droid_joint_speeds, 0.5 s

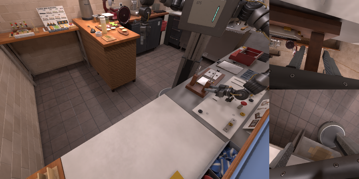R joints 120 51 -125 125 -71 9 -135, 431 -351 1186, 0 0 -100, -91 -42 0, 110. L joints 60 53 -116 79 -15 55 24, 390 278 945, -19 -89 -40, 98 -21 1, 45. Torso joints 940. Base. Camera 1270 210 1580, -56 -43 -71, -62 79 0

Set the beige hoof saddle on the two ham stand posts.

[0.00, 0.01, 0.00, 0.00, 0.00, 0.00, 0.00, 0.00, 0.53, 0.37, -0.30, 0.52, -0.46, -0.44, -0.25, 0.55, 0.000, 0.000, 0.000, 0.000]
